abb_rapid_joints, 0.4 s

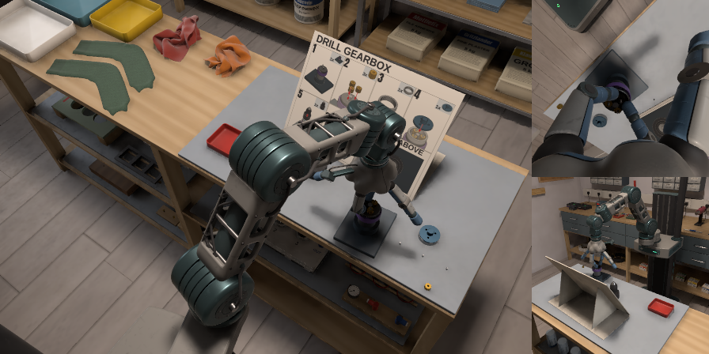R joints -16 31 26 94 0 60 -18, 617 -57 127, 0 0 -100, 100 7 0, 16, tips 0 -18 157, 124 0 138, 0 18 157, -124 0 138. Torso joints 589. Camera 13 -276 1063, 46 39 -80, 59 -81 -6
MoveAbsJ [-16.0,30.6,25.8,94.3,-0.2,60.0,-18.5], vmax, fine, tool0;
g_MoveTo 16.4;
Set_thumb [0.0,-17.6,156.8];
Set_index [123.7,0.0,138.2];
Set_middle [0.0,17.9,156.7];
Set_ring [-123.5,0.0,138.3];
Set_torso [588.9];

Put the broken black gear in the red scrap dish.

MoveAbsJ [-16.0,30.6,26.4,94.3,-0.3,59.5,-18.4], vmax, fine, tool0;
g_MoveTo 0.0;
Set_thumb [0.0,-7.9,151.8];
Set_index [116.6,0.0,143.9];
Set_middle [0.0,3.9,149.5];
Set_ring [-116.2,0.0,144.8];
